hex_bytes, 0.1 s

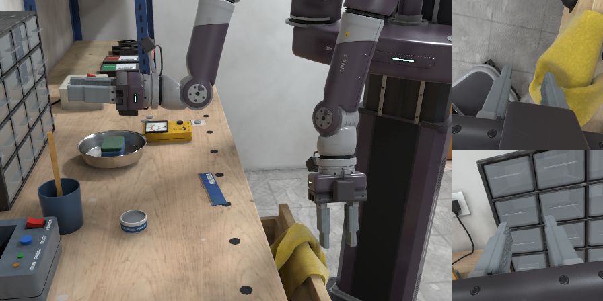R -278 264 856, -98 -9 -19, -19 0 98, 43. L 206 510 730, 4 94 -34, -99 0 -12, 39. Camera 1343, 0 41 91, 100 0 0

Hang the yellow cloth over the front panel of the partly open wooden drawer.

8008008008008008008B28987C1716800800800951
